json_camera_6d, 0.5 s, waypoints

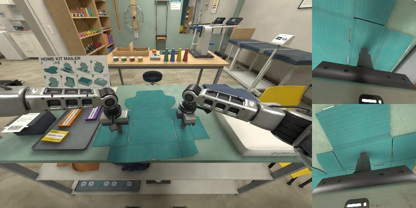R 142 117 547, 0 76 65, 8 65 -76, 0. L -180 136 525, 0 77 64, -100 5 -6, 0. Base. Head 0 40. Camera 456, 0 -77 -64
{"right": {"position": [0.142, 0.117, 0.547], "rotation": [0.997, -0.050, 0.059, 0.077, 0.649, -0.757], "gripper": 0.000}, "left": {"position": [-0.180, 0.136, 0.525], "rotation": [0.079, 0.642, -0.763, -0.997, 0.050, -0.061], "gripper": 0.000}, "base": [0.000, 0.000, 0.000], "head": [0.000, 0.699]}

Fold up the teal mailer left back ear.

{"right": {"position": [0.164, 0.114, 0.558], "rotation": [0.999, -0.017, 0.027, 0.032, 0.641, -0.767], "gripper": 0.000}, "left": {"position": [-0.160, 0.122, 0.548], "rotation": [0.031, 0.642, -0.766, -1.000, 0.018, -0.026], "gripper": 0.000}, "base": [0.000, 0.000, 0.000], "head": [-0.001, 0.699]}
